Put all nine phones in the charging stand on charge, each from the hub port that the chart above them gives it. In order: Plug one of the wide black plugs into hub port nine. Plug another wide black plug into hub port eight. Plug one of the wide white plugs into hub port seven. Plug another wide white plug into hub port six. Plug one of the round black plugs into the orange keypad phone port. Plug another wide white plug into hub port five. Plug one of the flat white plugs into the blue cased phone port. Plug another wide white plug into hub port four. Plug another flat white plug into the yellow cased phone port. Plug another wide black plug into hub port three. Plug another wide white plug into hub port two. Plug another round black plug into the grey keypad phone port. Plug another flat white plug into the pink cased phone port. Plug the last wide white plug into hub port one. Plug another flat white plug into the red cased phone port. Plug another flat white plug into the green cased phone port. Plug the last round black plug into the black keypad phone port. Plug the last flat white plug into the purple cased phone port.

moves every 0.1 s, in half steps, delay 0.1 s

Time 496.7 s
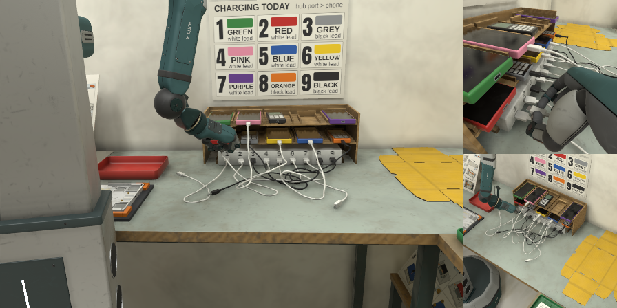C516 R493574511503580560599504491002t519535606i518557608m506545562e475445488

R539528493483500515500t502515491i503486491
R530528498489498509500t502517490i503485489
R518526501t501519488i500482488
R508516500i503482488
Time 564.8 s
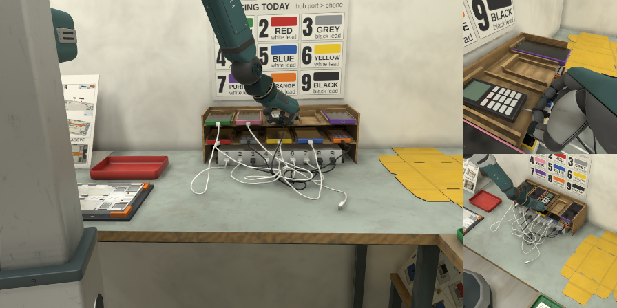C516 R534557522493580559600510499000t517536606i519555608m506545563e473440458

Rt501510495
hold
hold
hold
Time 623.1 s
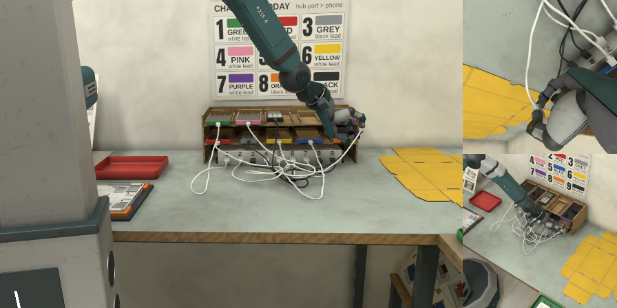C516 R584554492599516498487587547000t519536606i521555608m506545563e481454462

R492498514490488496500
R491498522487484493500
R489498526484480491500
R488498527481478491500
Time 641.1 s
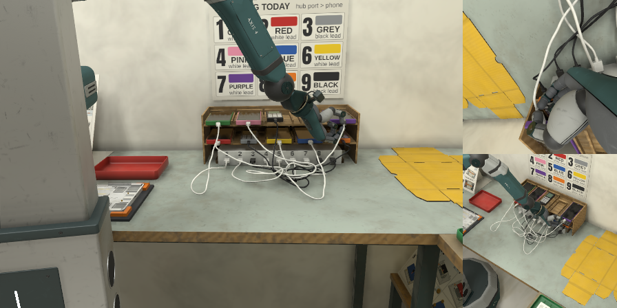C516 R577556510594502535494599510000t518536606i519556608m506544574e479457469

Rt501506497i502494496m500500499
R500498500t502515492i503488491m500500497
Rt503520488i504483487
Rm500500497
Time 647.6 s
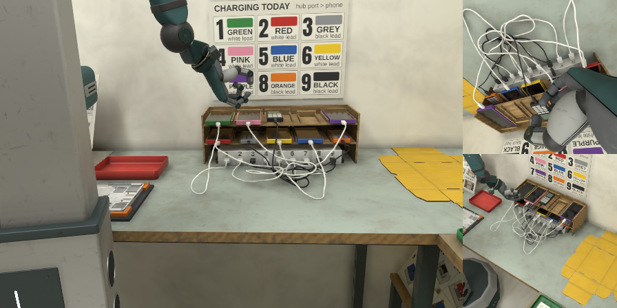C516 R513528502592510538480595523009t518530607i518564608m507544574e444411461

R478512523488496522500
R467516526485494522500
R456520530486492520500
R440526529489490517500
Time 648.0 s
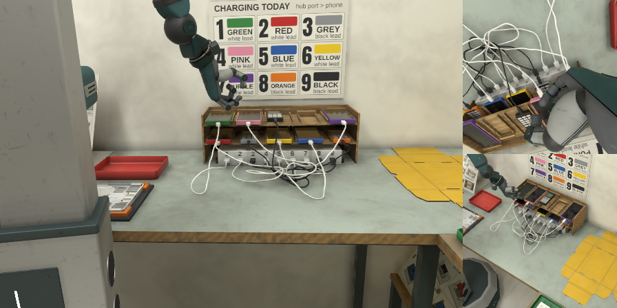C516 R507532508587529540464592512009t518530607i518564608m507544574e441410462

R427530528492488514500
R422538528493486510500
R424546525496486507500
R447560519503490500500
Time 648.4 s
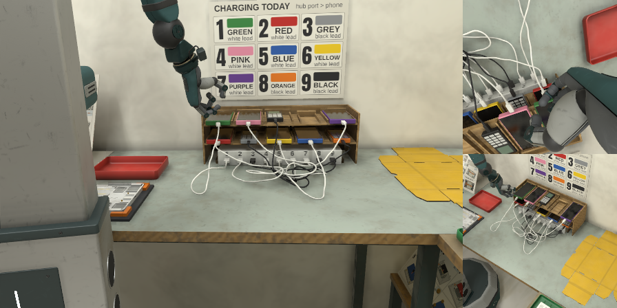C516 R492540513580539546455589503009t518530607i518564608m507544574e439411467

R469570509508494494500
R485564505510498493500
R490548502508500494500
R494526500506500497500
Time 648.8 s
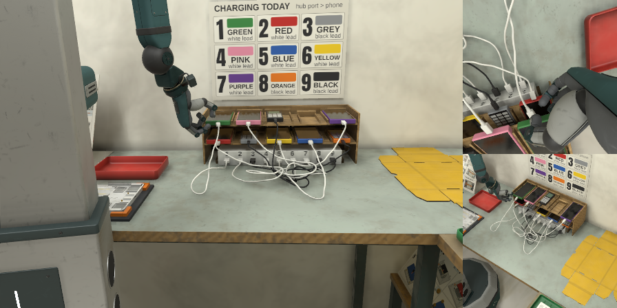C516 R486553515580534550458590507009t518530607i518564608m507544574e444420478

hold
hold
hold
R510502504501500499500
R520506508
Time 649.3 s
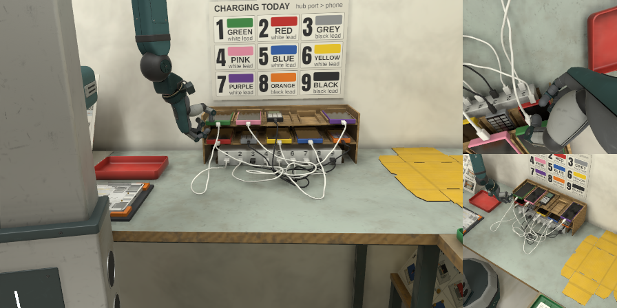C516 R486555515580532551459591508009t518530607i518564608m507544574e446424481

R526506508500502500500
R521504506500502500500
R511502502
hold
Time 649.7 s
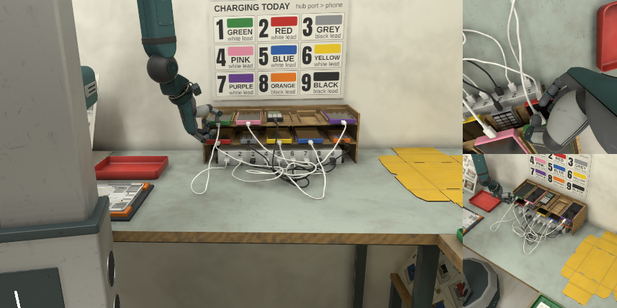C516 R490556517581531550460591509009t518530607i518564608m507544574e448425481

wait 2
Rt500505500i501495500
R501500499
R501500499500502500500i501495500
Ri500495500
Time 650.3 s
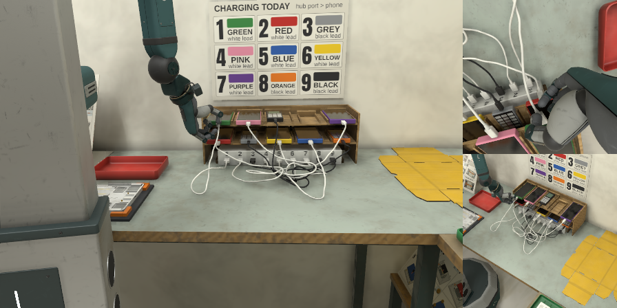C516 R491556517581531550460591509004t518533607i518560608m507544574e449426481

Rt500501500i500495500
Rt500497500i500495500
R499498501i501495500
R494498503500498500500t500502499i500498499
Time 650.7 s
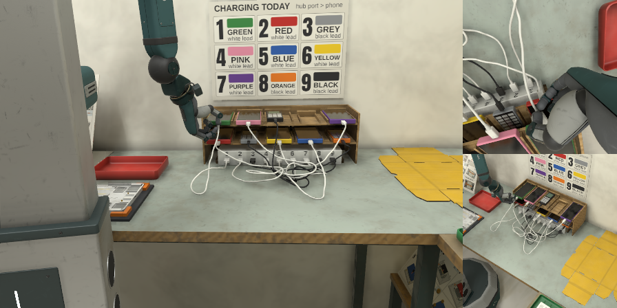C516 R491556517581531549460591509000t518534607i519555608m507544574e449426481

R494498503t501510496i502493495m500500498
R496498504t502517492i503488491m500500497
R497498506t502520488i503483487
R499498507500498500500i503483487m500500497
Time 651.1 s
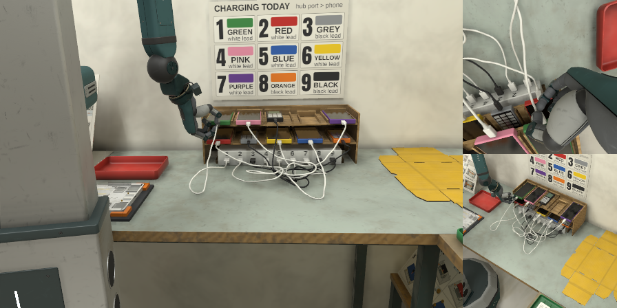C516 R490556517581531550459591509000t518535606i520553608m507544572e448425481

R502500510t502521487i504482487m500500497
Rm500500497
R503498511m500500497
hold
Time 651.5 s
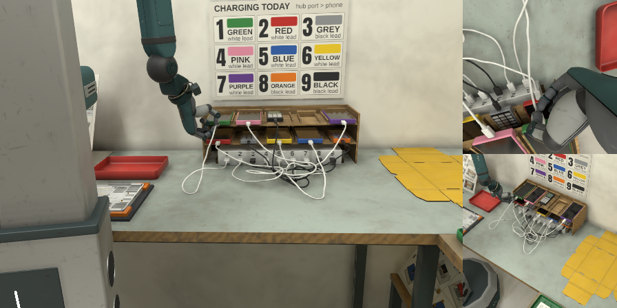C516 R489556517581531550459591508000t518535607i519553608m507544569e448425481

R505498510t502521486m500500497
hold
Ri504481486m500500497
hold
Ri504482487m500501498
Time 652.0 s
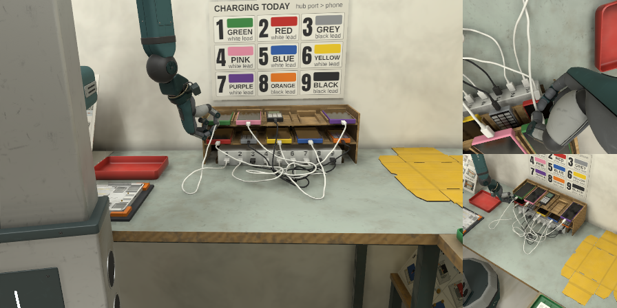C516 R489556517580531550459591508000t519535607i519553608m507544564e448425481

R504500507t501516491i502488491m500500502
R504498504t500504497i500501497m500500506
Rt499495500i498510500
R501498501t499493500i498512500m499500506
R493498499t499492501i498512502m499500506
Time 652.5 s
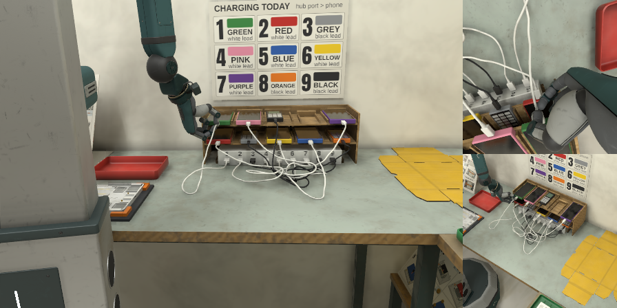C516 R489556518581531550460591508000t518536606i519555606m507544568e448425481

R486496498499498501500t500497500i499506501m500500502
R479492494500496500500i500501500m500500502
R474486492499496501500t500501500i500498500m500500502
R476470494492496506500
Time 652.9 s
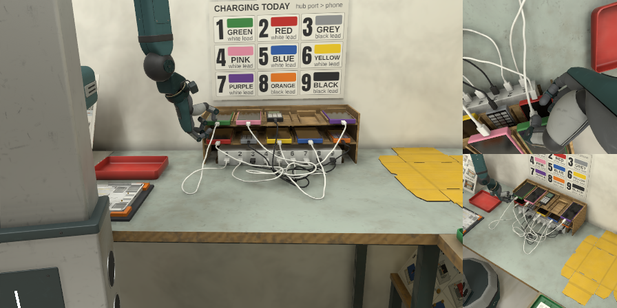C516 R486555517580531552459591508011t518529606i517566608m506544572e446424481

R480450495488496510500m500500501
R486436492485498513500
R493432487483500515500
R500436489483502515500
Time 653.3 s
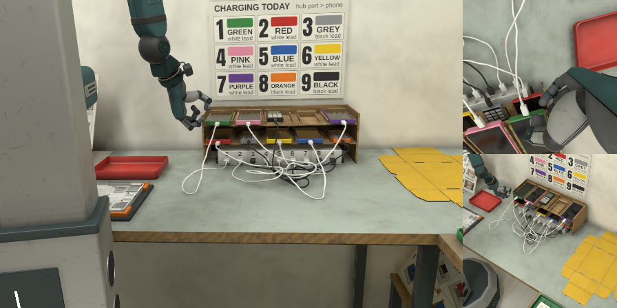C516 R482546515576541551453588499010t518530606i518564608m506544574e438413473

R504446490486502512500
R503468494492502506500
hold
hold
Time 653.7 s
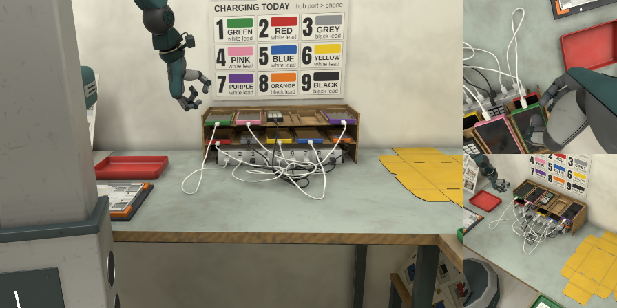C516 R481535513573551546447584492009t518530606i518564608m506544574e430406463

R503500500
hold
hold
R512490484497506503500t499489501i499512500
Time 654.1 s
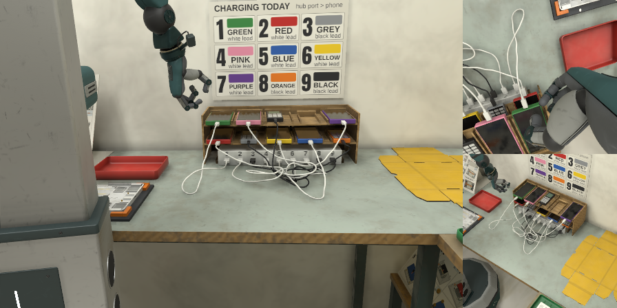C516 R482535513573551545446584492009t518530606i518564608m506544574e430406463

R526480464495512506500t497483508i497522512
R537472449492516509500t498479515i497522517
R545468441490520510500t499482516i499513514
R550464438490522510500t502488510
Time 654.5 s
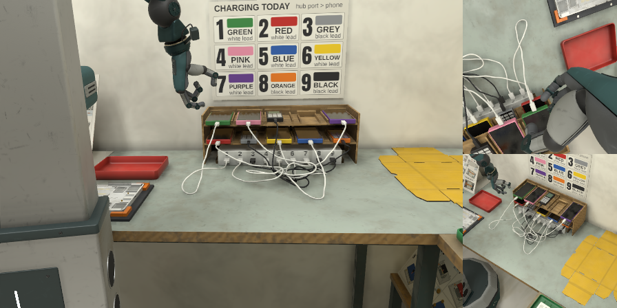C516 R486531506574555538443582493035t516515614i515585619m506544574e429404458

R549466439490520510500t501496504i501502502
R542472446492516509500t500499501
R533480459493514507500t498499500i500502500
R519488477
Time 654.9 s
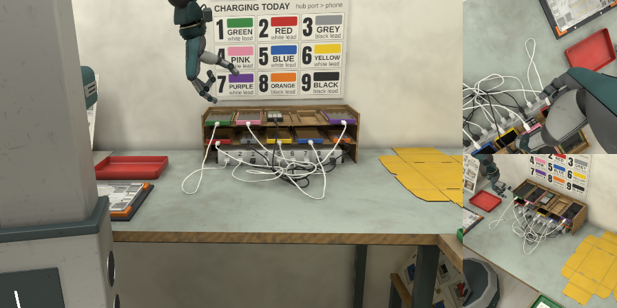C516 R494525495574562525437577496048t517504625i515590625m506544574e429402451

R510496490
R504500496
hold
hold
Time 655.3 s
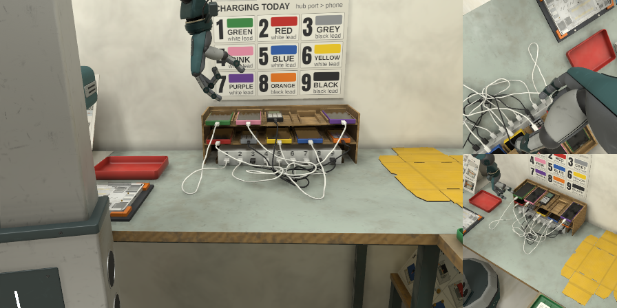C516 R498523491574564520435576497050t515503624i515591625m506544574e429402450

hold
hold
hold
hold
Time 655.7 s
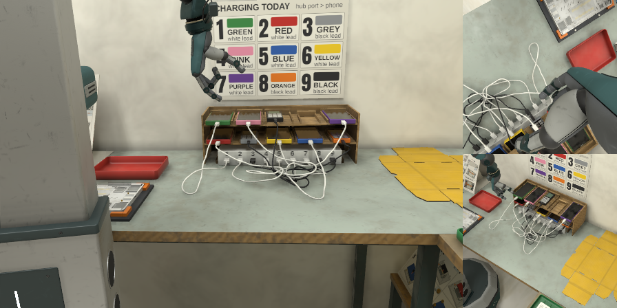C516 R498523491574564520435576497050t515503624i515591625m506544574e429402450

hold
hold
hold
hold
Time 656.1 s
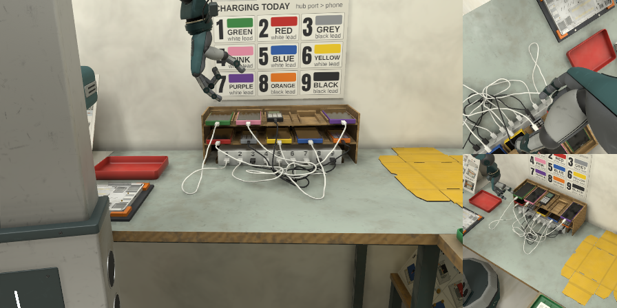C516 R498523491574564520435576497050t515503624i515591625m506544574e429402450

done
